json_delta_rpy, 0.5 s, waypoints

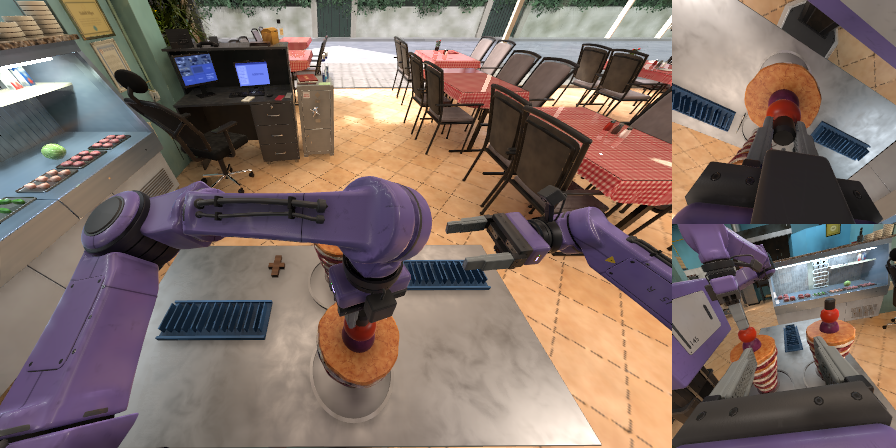R 415 -244 386, -1 99 -17, 100 1 0, 80. L 289 -41 361, 0 1 -100, -32 95 0, 31. Base. Head 0 45. Camera 131 0 722, 71 0 -70, 0 -100 0

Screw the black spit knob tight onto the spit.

{"right": {"position": {"x": 0.1, "y": 0.7, "z": 0.0}}, "left": {"position": {"x": -0.7, "y": -1.3, "z": -0.7}, "rotation": {"roll": -0.3, "pitch": 0.1, "yaw": -64.0}, "grip": 0.30}, "base": {"forward": 0.1, "left": 0.0, "turn_left": 0.0}}
